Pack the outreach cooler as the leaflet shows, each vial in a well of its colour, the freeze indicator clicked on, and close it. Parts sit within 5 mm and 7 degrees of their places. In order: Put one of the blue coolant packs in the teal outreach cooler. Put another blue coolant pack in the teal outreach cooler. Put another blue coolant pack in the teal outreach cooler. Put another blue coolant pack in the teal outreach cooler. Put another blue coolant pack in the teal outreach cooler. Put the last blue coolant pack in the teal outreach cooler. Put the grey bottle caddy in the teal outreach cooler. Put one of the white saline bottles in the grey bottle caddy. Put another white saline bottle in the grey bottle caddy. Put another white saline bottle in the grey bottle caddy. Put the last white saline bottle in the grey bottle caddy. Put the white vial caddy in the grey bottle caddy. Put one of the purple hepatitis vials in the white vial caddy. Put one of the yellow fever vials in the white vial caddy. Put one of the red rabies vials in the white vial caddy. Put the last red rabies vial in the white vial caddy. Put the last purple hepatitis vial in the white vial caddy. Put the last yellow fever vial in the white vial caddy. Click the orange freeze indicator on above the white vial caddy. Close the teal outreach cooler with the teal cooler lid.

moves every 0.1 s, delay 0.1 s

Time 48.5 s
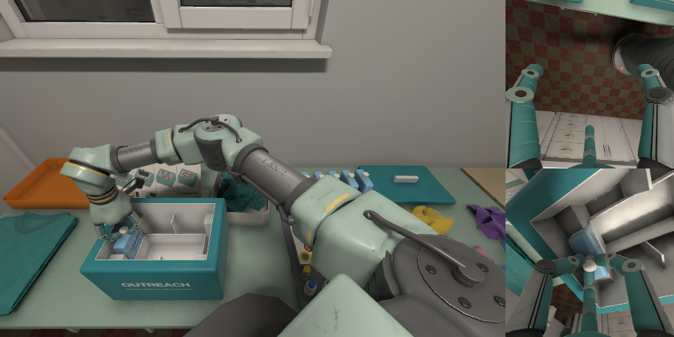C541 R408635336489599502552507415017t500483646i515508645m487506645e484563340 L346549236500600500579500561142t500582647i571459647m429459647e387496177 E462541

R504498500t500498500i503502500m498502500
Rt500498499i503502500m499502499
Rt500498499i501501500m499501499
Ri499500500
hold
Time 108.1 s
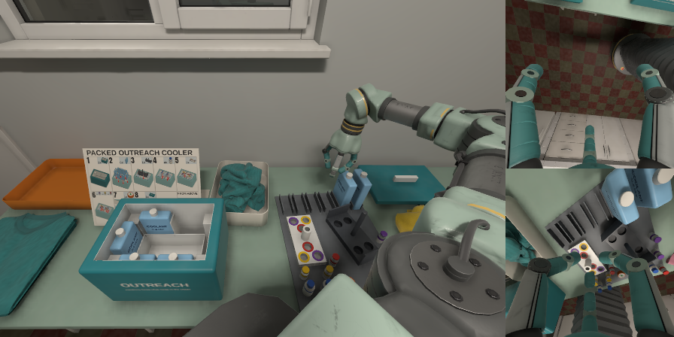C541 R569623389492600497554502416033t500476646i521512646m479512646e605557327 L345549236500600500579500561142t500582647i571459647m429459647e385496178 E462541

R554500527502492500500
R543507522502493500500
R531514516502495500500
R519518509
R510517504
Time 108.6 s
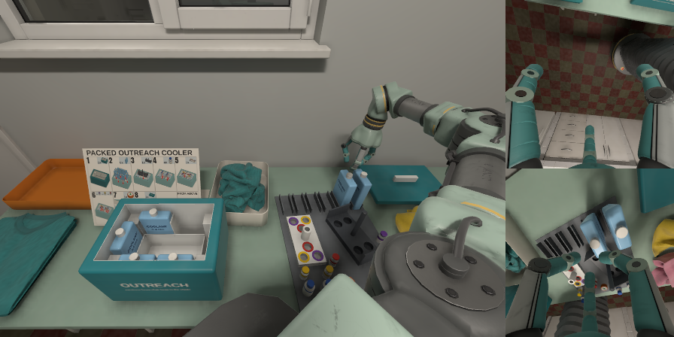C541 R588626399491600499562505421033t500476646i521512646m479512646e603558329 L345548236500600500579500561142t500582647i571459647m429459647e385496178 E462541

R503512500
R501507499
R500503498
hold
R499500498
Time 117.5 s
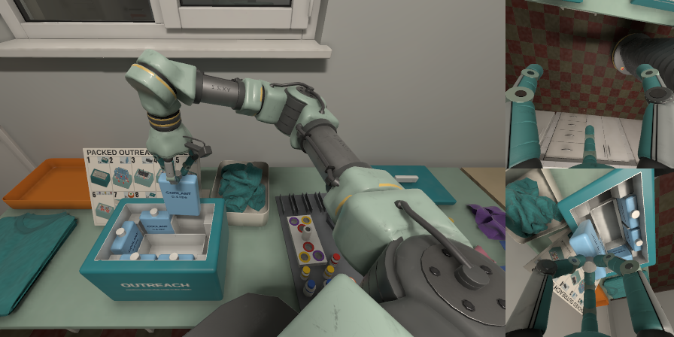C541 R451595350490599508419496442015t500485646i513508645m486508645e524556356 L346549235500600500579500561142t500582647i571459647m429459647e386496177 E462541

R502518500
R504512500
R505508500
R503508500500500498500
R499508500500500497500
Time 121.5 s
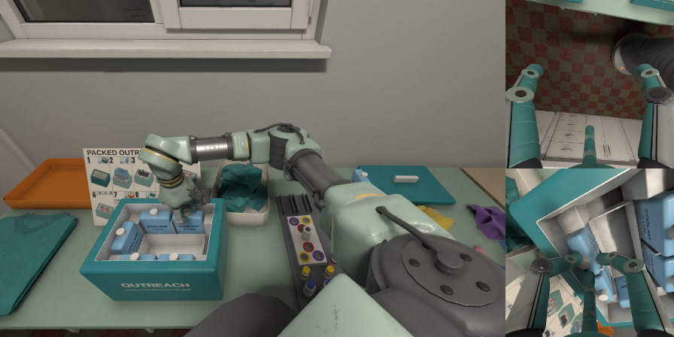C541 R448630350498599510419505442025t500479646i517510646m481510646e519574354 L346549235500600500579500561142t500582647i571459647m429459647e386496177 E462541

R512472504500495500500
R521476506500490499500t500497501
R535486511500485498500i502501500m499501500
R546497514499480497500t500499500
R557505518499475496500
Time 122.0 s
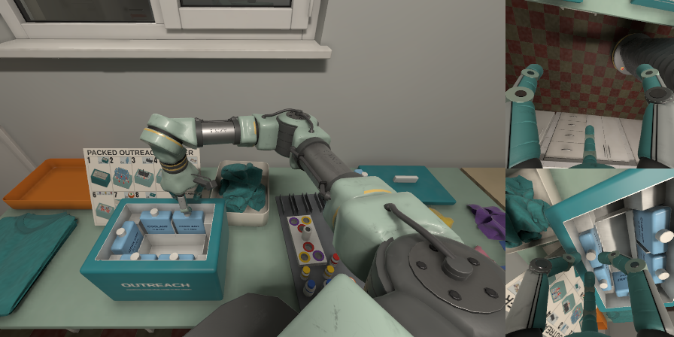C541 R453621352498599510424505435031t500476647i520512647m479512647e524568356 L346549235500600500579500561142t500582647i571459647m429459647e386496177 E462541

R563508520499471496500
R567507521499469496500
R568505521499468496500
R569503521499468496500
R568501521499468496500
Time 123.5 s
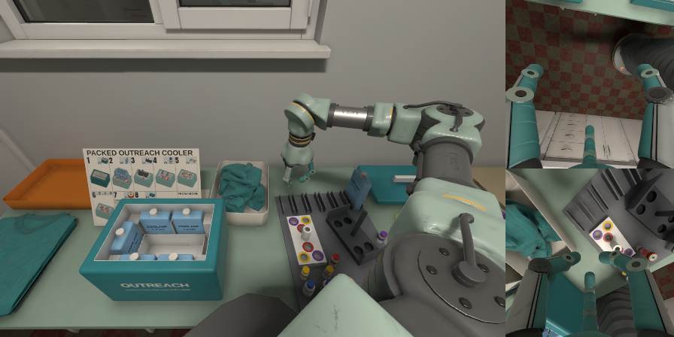C541 R534624378504600505544502410033t500476647i521512647m479512646e592558339 L345549236500600500579500561142t500582647i571459647m429459647e386496178 E462541

R568498521498467497500
R568497521498467497500
R568498521498467497500
R567497521497468497500
R567498521497468497500
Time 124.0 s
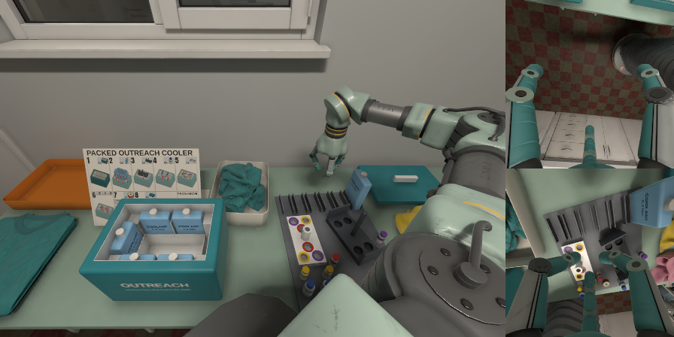C541 R562623387505600503580498439033t500476647i521512647m479512646e602557330 L345549236500600500579500561142t500582647i571459647m429459647e385496178 E462541

R567497521497468497500
R565497520497468498500
R562497519497470498500
R556498516497473498500
R548500514498476498500
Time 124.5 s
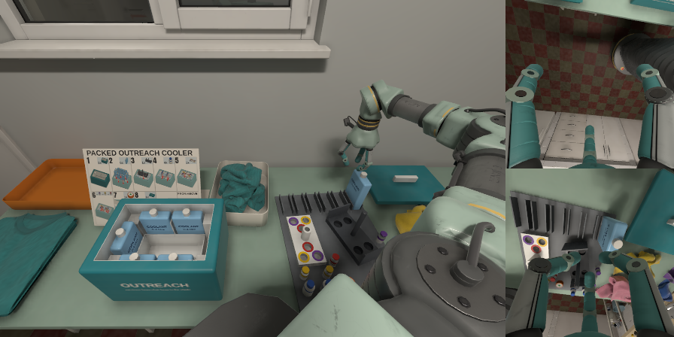C541 R589623396507600501598493480033t500476647i521512647m479512646e604557327 L345549236500600500579500561142t500582647i571459647m429459647e385496178 E462541

R537507511499481498500
R527514507499486499500
R516518503
R508517501500496500500
R503512499
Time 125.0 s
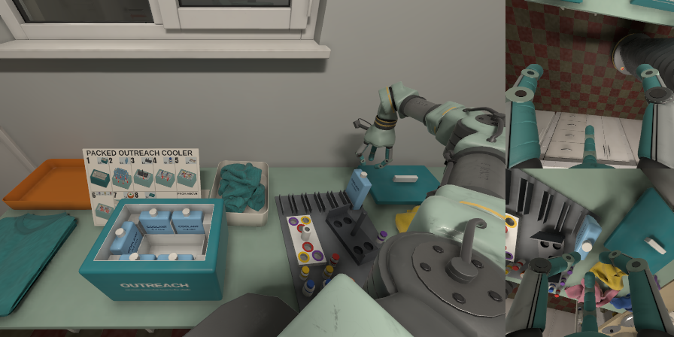C541 R605628401508600500599492506033t500476647i521512647m479512646e601558331 L345549236500600500579500561142t500582647i571459647m429459647e385496178 E462541

R501507499
R500503499
R499501499
hold
hold
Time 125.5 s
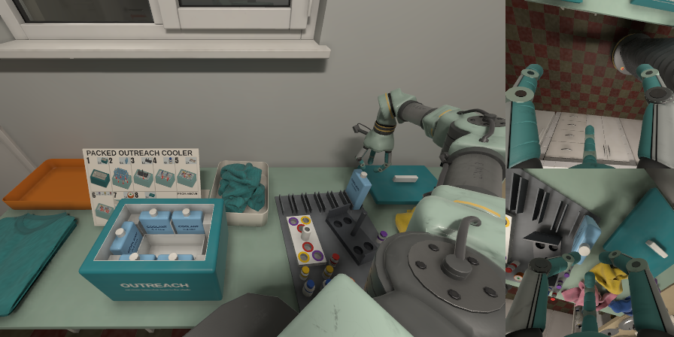C541 R606631401508600501599492507033t500476647i521512647m479512646e601559331 L345549236500600500579500561142t500582647i571459647m429459647e385496178 E462541

hold
hold
hold
R499498497
R498498497
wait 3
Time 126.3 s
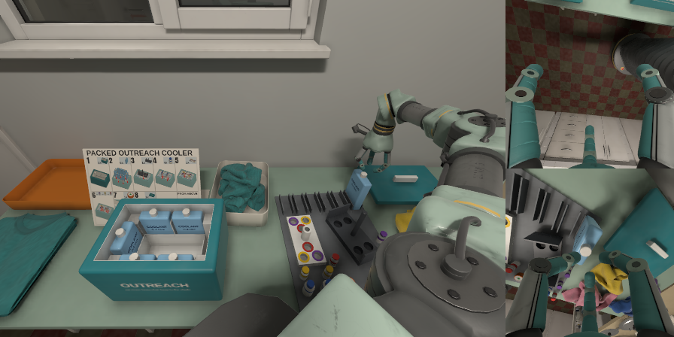C541 R605631401508600501599492507033t500476647i521512647m479512646e601559331 L345549236500600500579500561142t500582647i571459647m429459647e385496178 E462541

R497505498500499499500
R494512498
R494519498
R496521498t500501500i499499500
R498519498t500505498i493496497m506496497
R499515498t500501500i499500500m501500500
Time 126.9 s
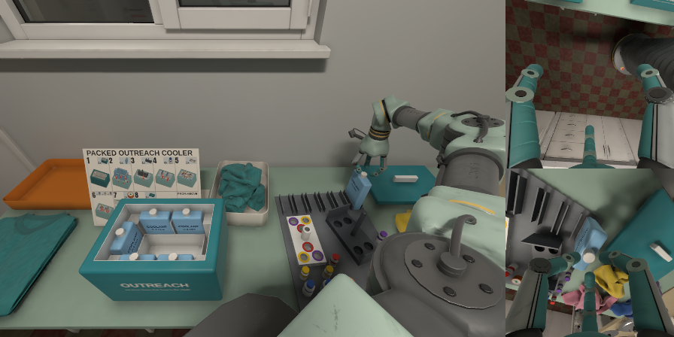C541 R604638400509600500599491508032t500476647i521512647m479512646e600561332 L345549236500600500579500561142t500582647i571459647m429459647e385496178 E462541

R500509498m500500501
R500503499
Ri501500501
Rt500504500i497498500m503498500
Rt500505500i496497500m505497500
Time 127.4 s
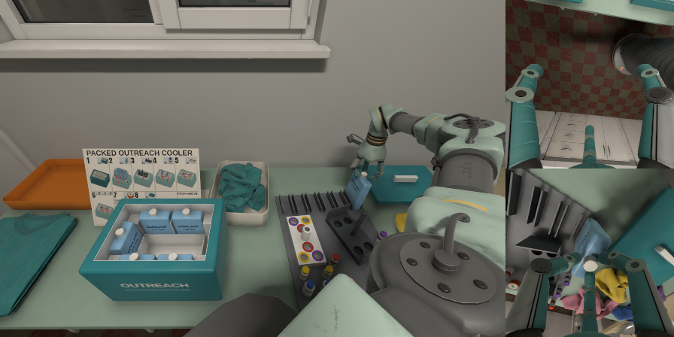C541 R603641400509600501599491508030t500477647i520512647m480511647e599561332 L345549236500600500579500561142t500582647i571459647m429459647e385496178 E462541

Rt500505500i495497500
Rt500505500i496497500m505497500
Rt500503500i499500500m502499500
Rt500507497i490494495m510494495
Rt500513492i481489488m518489488
Rt500517490i476486484m523487484
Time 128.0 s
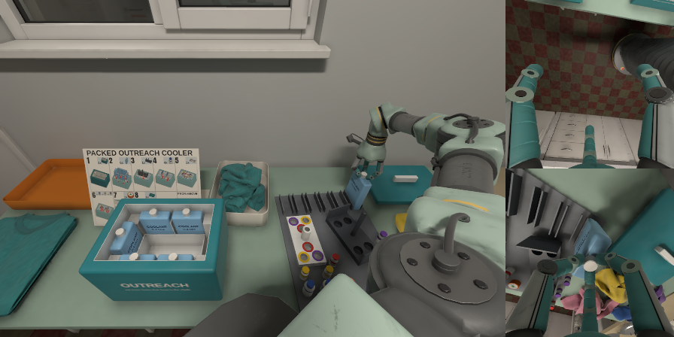C541 R603641401509600501599491508018t500483647i516509647m485509647e599561333 L345549236500600500579500561142t500582647i571459647m429459647e385496178 E462541

R500496498i478487485
R500489498m521488486
R500481498
R500477498t500519490i475486483m524487483
R500476498t500521488i473484480m527485480
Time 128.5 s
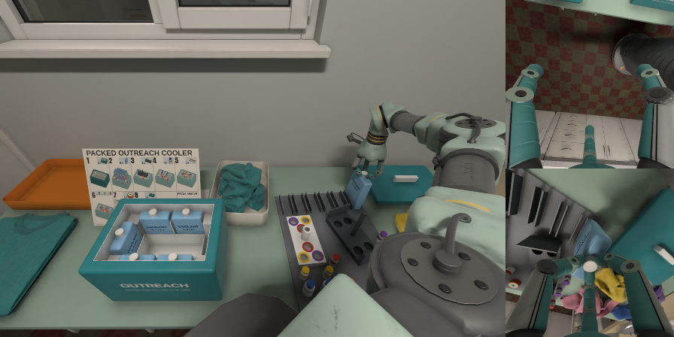C541 R603639400509600500599491508016t500484646i514508646m487507646e600561332 L345549236500600500579500561142t500582647i571459647m429459647e385496177 E462541

Rt500523486i470483477m529484477
hold
R500495499
Rm529484478
hold
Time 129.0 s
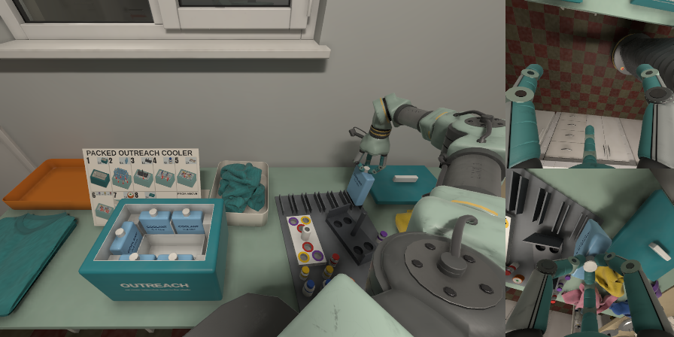C541 R604634400509600501599491508015t500485645i514508646m487507645e601560331 L345549236500600500579500561142t500582647i571459647m429459647e385496177 E462541

hold
R499487498
R499475498
R498460497
R495451496
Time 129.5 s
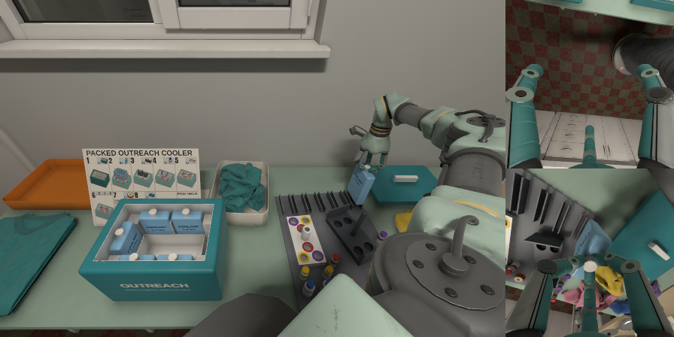C541 R603630400509600501599491508015t500485645i514508646m487507646e602558330 L345549236500600500579500561142t500582647i571459647m429459647e385496177 E462541

R485450491
R472454486
R457464480499501500500
R447473475
R440480472498501499500i471482477
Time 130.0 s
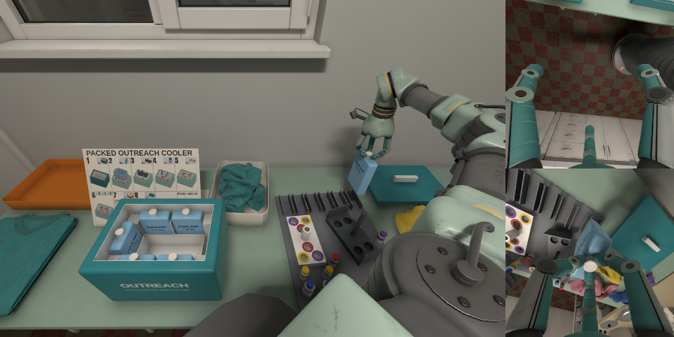C541 R596614397509600501599491508015t500485645i514508646m487507645e604556327 L345549236500600500579500561142t500582647i571459647m429459647e385496177 E462541

R437482471
R436483471498501500500
R436483471498501500500
R437483470
R437482470499501500500
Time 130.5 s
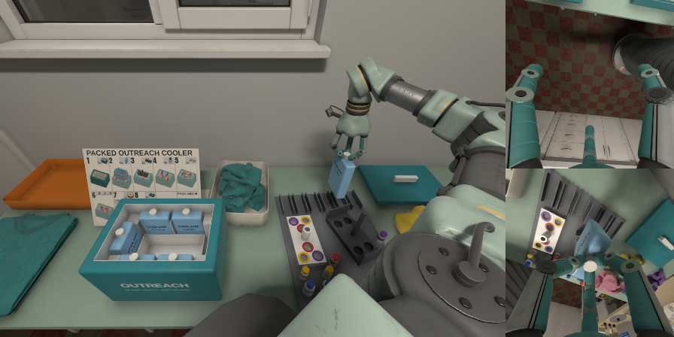C541 R570607386510599498599490507015t500485645i514508646m487507645e603556328 L345549236500600500579500561142t500582647i571459647m429459647e385496178 E462541

R437482470499502500500
R437482471498502500500e473495524 Le499500503
R437482471e468493526
R437482471498501500500
R437483470498501499500
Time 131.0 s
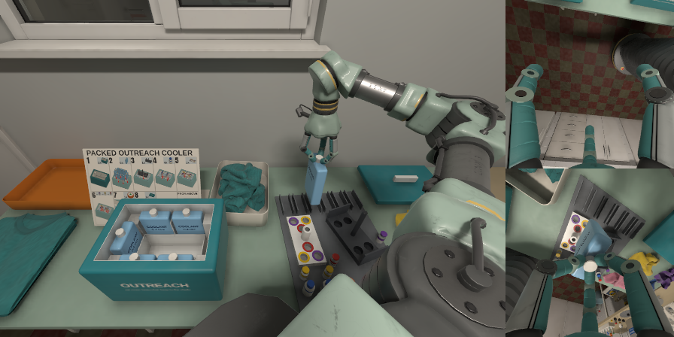C541 R544601375510599497599490505015t500485645i514508646m487507645e595554337 L345549236500600500579500561142t500582647i571459647m429459647e385496178 E462541

R437483470
R437483471
R437483471499501500500
R438483471498501500500e445491524
R438483470e444488521
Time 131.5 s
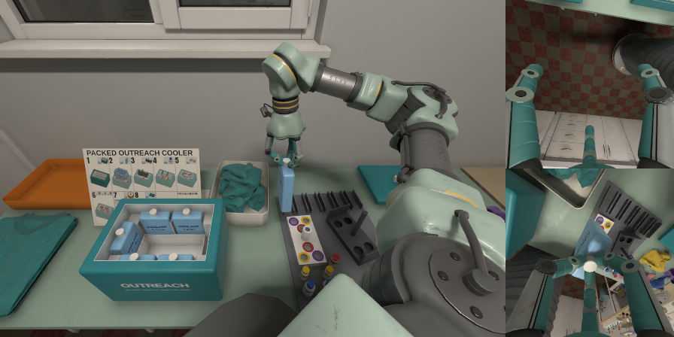C541 R518595364512599495599489504015t500485645i514508646m487507645e577552348 L345549236500600500579500561142t500582647i571459647m429459647e386496177 E462541

R438482471498501500500e439490519
R438482471e436491516
R438482471498502500500e434488512
R438481471e435483507
R439479471499502500500e435482503
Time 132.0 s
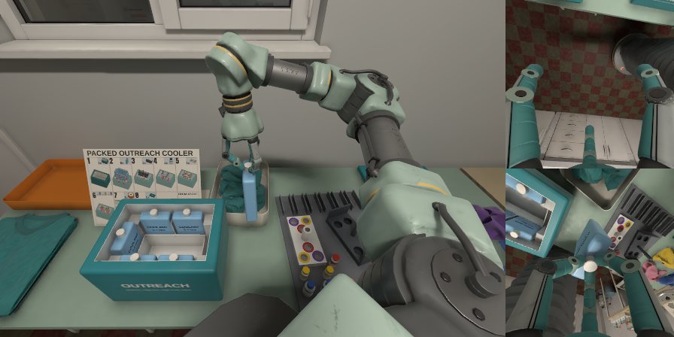C541 R492589352512599492599488503015t500485645i514508646m487507645e553548355 L345549235500600500579500561142t500582647i571459647m429459647e386496177 E462541

R442477472499501500500e434484499
R448477475
R455481478499501500500
R464492483499501500500
R474502487
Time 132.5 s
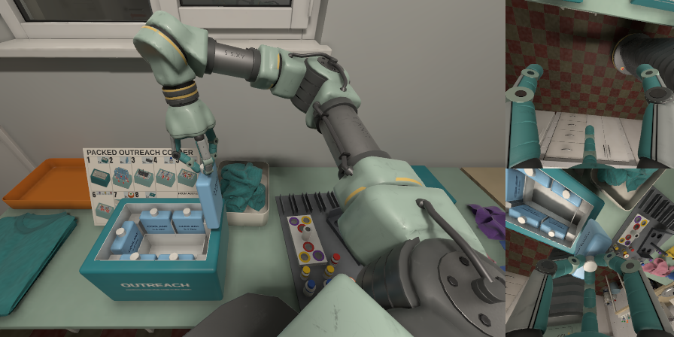C541 R469581342513599491599487501015t500485645i514508646m487507645e529541356 L346549235500600500579500561142t500582647i571459647m429459647e387496177 E462541

R485511492
R493513496
R499511498
R501507499
R502504499
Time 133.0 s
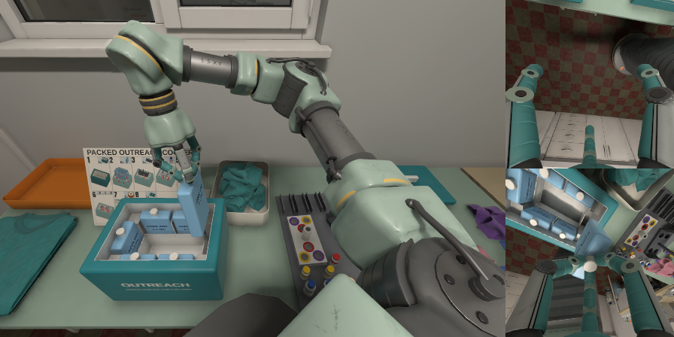C541 R461584339513599490599487501015t500485645i514508646m487507645e521544355 L346549235500600500579500561142t500582647i571459647m429459647e387496177 E462541

hold
R502500500
R502499500
hold
hold
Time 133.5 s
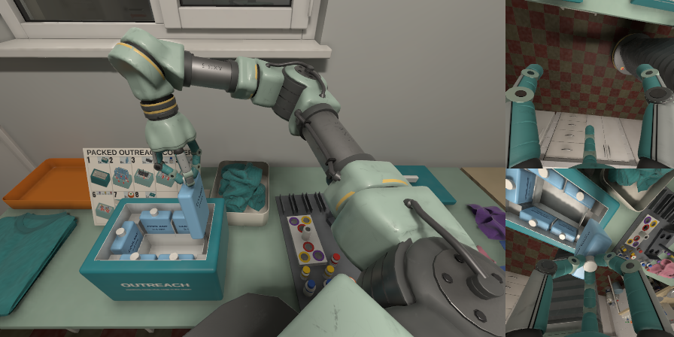C541 R461586339512599490599487501015t500485645i514508646m487507645e521545355 L346549235500600500579500561142t500582647i571459647m429459647e386496177 E462541

hold
hold
hold
R502498500
R503498500
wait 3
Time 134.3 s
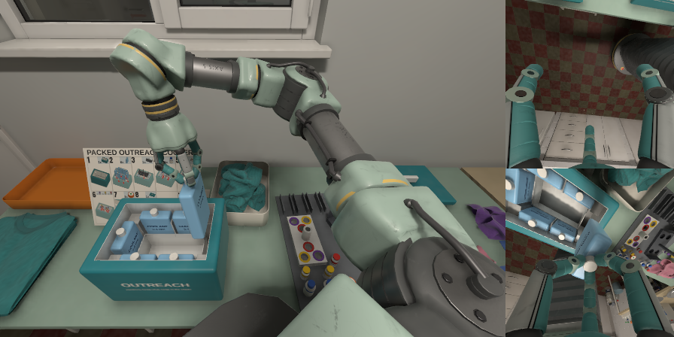C541 R461586339512599490599487501015t500485645i514508646m487507645e522545355 L346549235500600500579500561142t500582647i571459647m429459647e386496177 E462541

R503504500500500501500
R503511500
R503520500
R503525500499500501500
R503528500
R504528500
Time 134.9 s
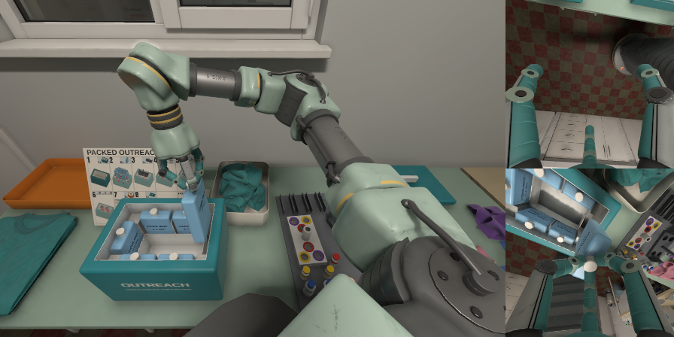C541 R462593339511599489599489501015t500485645i514508646m487507645e523552356 L346549235500600500579500561142t500582647i571459647m429459647e386496177 E462541

R503523499
R503518499
R502512501e501512500
R502509503501500500500e501509500
R502508500503500500500e500508500
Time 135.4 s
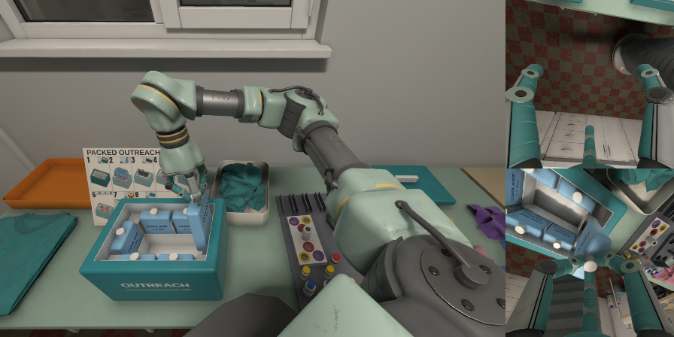C541 R462603339511599489599489501015t500485645i514508646m487507645e524558356 L346549235500600500579500561142t500582647i571459647m429459647e386496177 E462541

R503508496504500500500e497509499
R502506494e497507499
R502501496502500500500e497504499
Re499499500
R502499499
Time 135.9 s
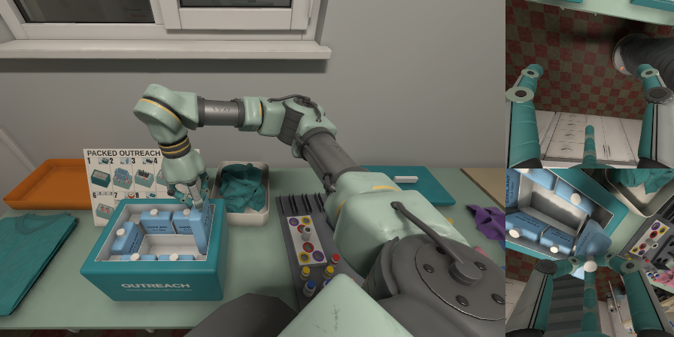C541 R463607339511599493599489500015t500485645i514508646m487507645e524562356 L346550235500600500579500561142t500582647i571459647m429459647e386497177 E462541

hold
hold
Rt501523486i471481477m528485479
hold
R502499499
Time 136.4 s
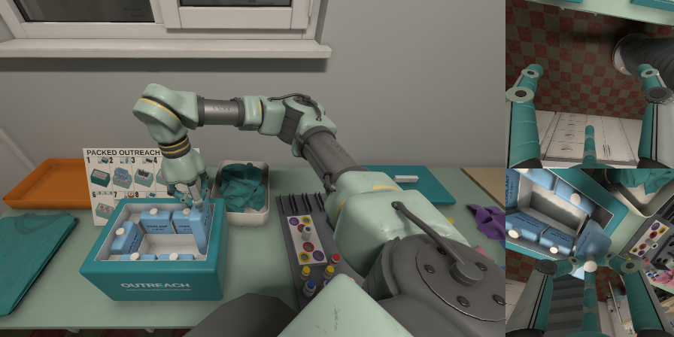C541 R463606339511599493599489500015t500484645i515508646m487507645e524561356 L346549235500600500579500561142t500582647i571459647m429459647e386496177 E462541

R502504496502500500500
R503511494504500500500
R503518492505500499500
R503522492505500499500
R502524494
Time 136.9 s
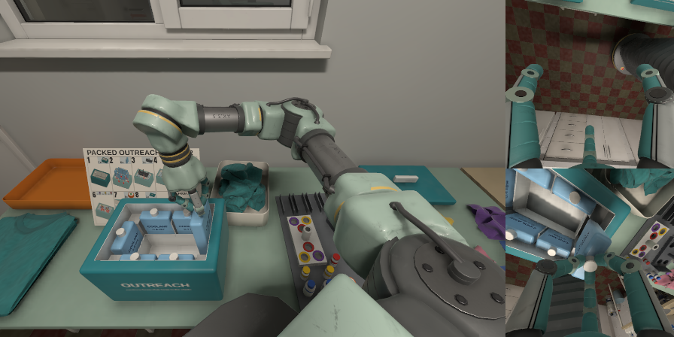C541 R463612337512599498599488500015t500484645i515508646m487508645e523564356 L346549235500600500579500561142t500582647i571459647m429459647e386496177 E462541

R501524496
R501524498
R501524499
R501525499
R500527500
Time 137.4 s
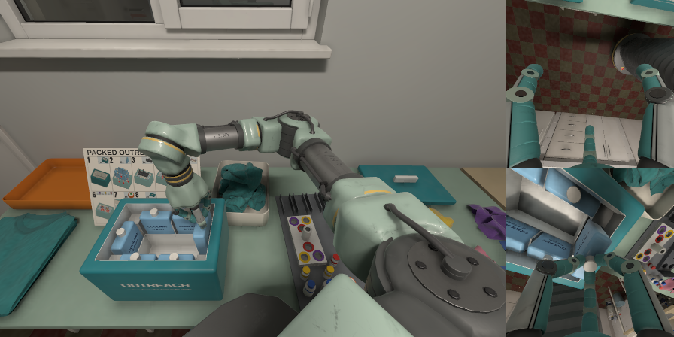C541 R463623336512599499599488499015t500484645i515508646m487508645e523571355 L346549235500600500579500561142t500582647i571459647m429459647e386496177 E462541

R500527500500500499500
R500525500
R501519499
R501514499
R502508499
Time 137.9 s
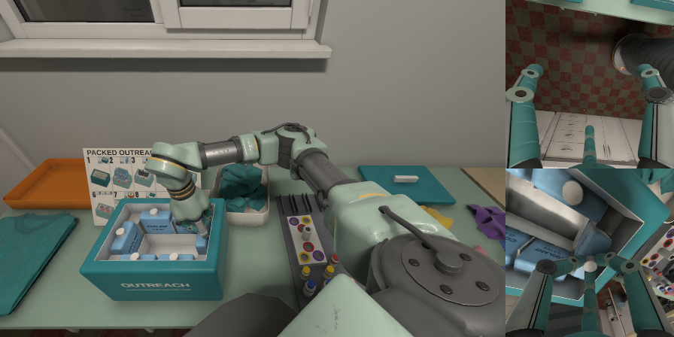C541 R463633336513599499599487499015t500484645i515508646m487508645e523576354 L346549235500600500579500561142t500582647i571459647m429459647e386496177 E462541

R502505500t501518490i477486484m522488485
R501502500t500506497i491495496m508496496
R500500500t500499500i501500500m499500500
Rt500498500i502501500m498501500
Rt500497500i502501500m498501500
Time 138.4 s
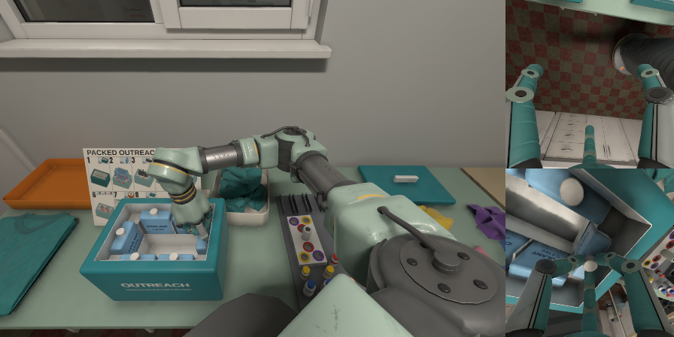C541 R462635336513599499599487499019t500483646i516509647m485508646e523578354 L346549235500600500579500561142t500582647i571459647m429459647e386496177 E462541

Rt500497499i502501499m498501499
Rt500498500m499501499
hold
hold
R501496499
R500492499
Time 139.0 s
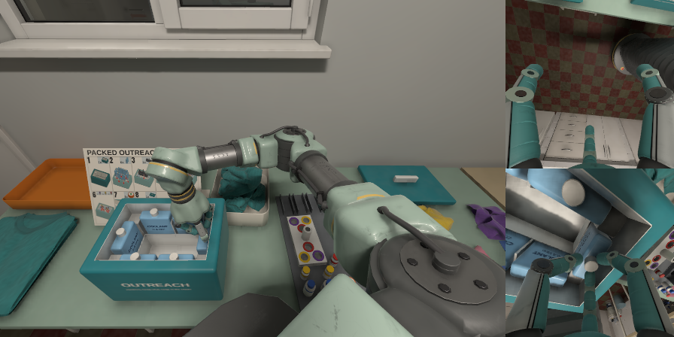C541 R462635336513599499599487499025t500480646i518510646m483510646e523578354 L345549235500600500579500561142t500582647i571459647m429459647e386496177 E462541

R500484499
R500478500
R501474500t500499500m499501500
R501473500i501501501m498501501e497486502
R502469500500500501500t500498501e498485502
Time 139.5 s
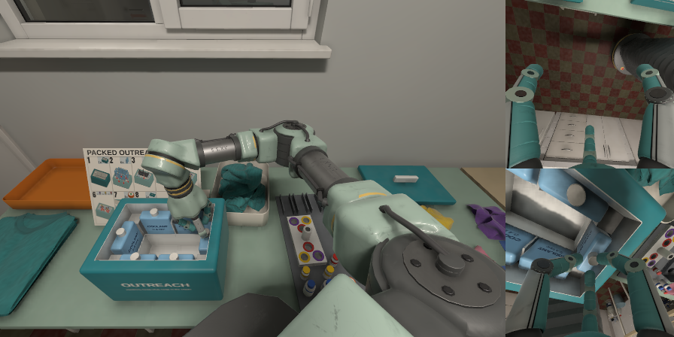C541 R462629336513599499599487499025t500479646i518510646m483510645e522574354 L345549235500600500579500561142t500582647i571459647m429459647e386496177 E462541

R502466500500500502500i501501501m498501501
R502468500500500506500
R503474499501500509500t500499500i501501500
R503483499501500510500
R503489500500500509500
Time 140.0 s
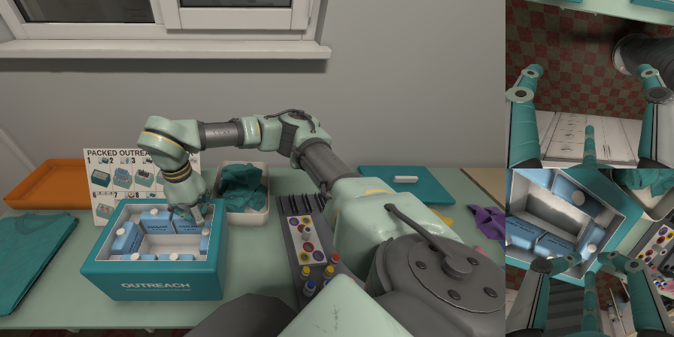C541 R462617336508600499600492499029t500477647i519511647m480512647e524569356 L346549235500600500579500561142t500582647i571459647m429459647e386496177 E462541

hold
hold
hold
hold
hold
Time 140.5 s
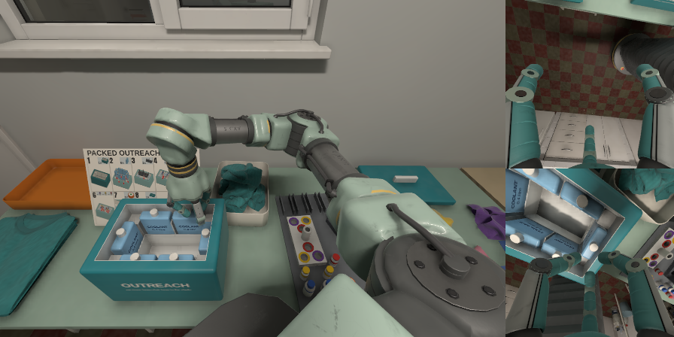C541 R461615336500600500600500499030t500477646i520512646m480512647e528569356 L345549235500600500579500561142t500582647i571459647m429459647e386496177 E462541

B500500499
B502503492
B504508480
B507514464
B511519450
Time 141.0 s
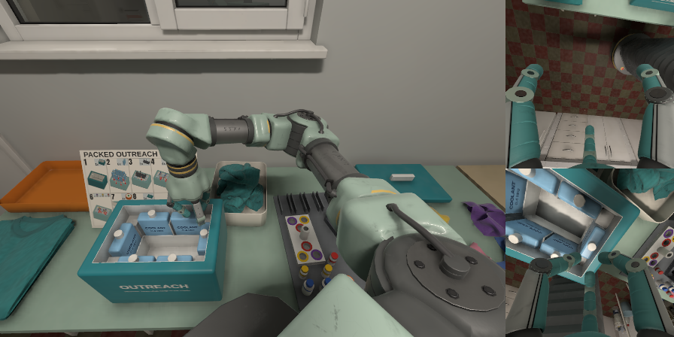C541 R461615336500600500600500499030t500477646i520512646m480512647e527569356 L345549235500600500579500561142t500582647i571459647m429459647e385496177 E462541

B514523439
B516526431
B517528426
B517529424
B517528425
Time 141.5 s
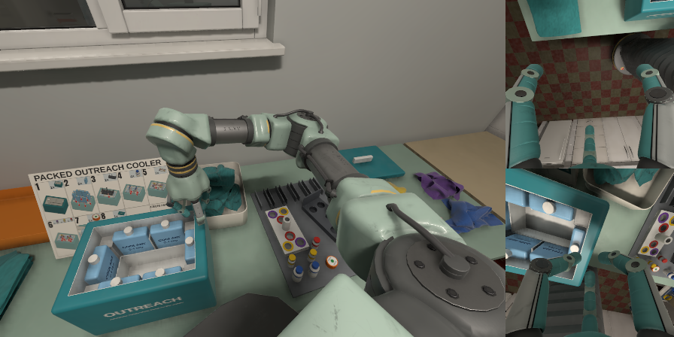C541 R461615336500600499600500499030t500477646i520512646m480512647e530569355 L345549236500600500579500561142t500582647i571459647m429459647e383496181 E462541

B516526430
B514523438
B511519449
B508514462
B505508477
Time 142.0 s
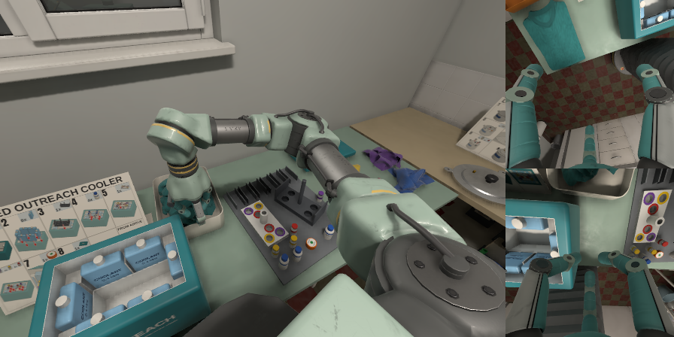C541 R462615336500600499600500499030t500477646i520512646m480512647e529569356 L346549236500600500579500561142t500582647i571459647m429459647e387496177 E462541

hold
hold
hold
hold
hold
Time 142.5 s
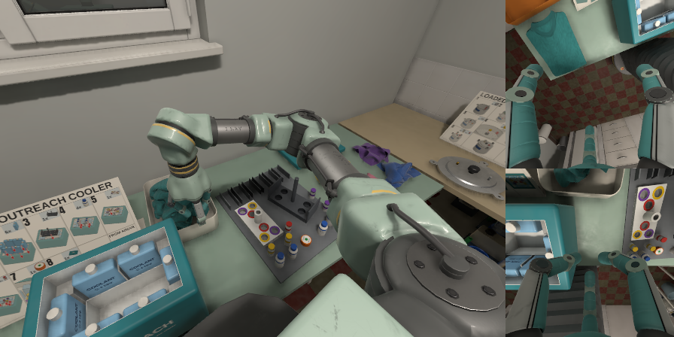C541 R462615336500600499600500499030t500477646i520512646m480512647e528569356 L346549235500600500579500561142t500582647i571459647m429459647e386496177 E462541

hold
hold
hold
hold
R510500505500503500500t500501500i499500500
